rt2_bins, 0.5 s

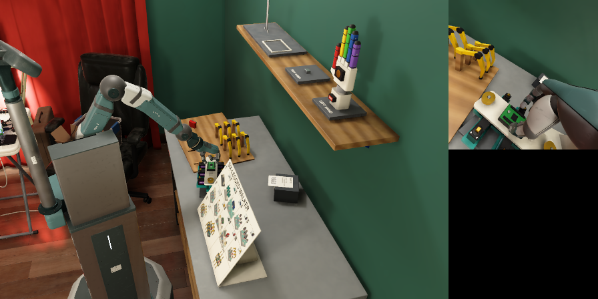R -54 -544 135, 13 -9 -99, -44 -90 2, 23, tips 15 21 125, 15 73 126, 6 43 74. Base. Camera -1373 131 1258, 71 -40 -58, -49 -87 0

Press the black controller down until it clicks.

0 129 129 129 144 152 168 236 128 135 128 128 121 128 128 128 128 128 128 128
